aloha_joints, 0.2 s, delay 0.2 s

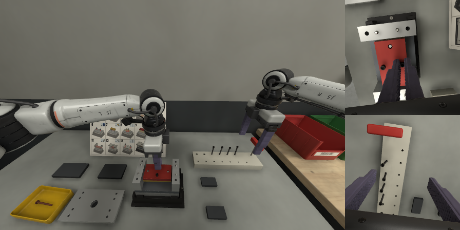R joints 102 51 -94 82 -83 96 -56, 521 -332 179, 0 0 -100, -100 4 0, 102. L joints 96 21 -91 96 -84 91 -15, 441 51 138, 0 0 -100, 100 -1 0, 9. Torso joints 394. Base. Camera 160 -1 527, 86 -1 -51, -1 -100 0
[1.679, 0.375, -1.583, 1.684, -1.470, 1.585, -0.268, 0.07, 1.786, 0.890, -1.646, 1.438, -1.451, 1.681, -0.983, 0.80, 0.394, 0.000, 0.000, 0.000]

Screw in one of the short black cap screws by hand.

[1.667, 0.370, -1.570, 1.677, -1.477, 1.597, -1.054, 0.00, 1.786, 0.891, -1.646, 1.439, -1.451, 1.680, -0.983, 0.80, 0.394, 0.000, 0.000, 0.000]
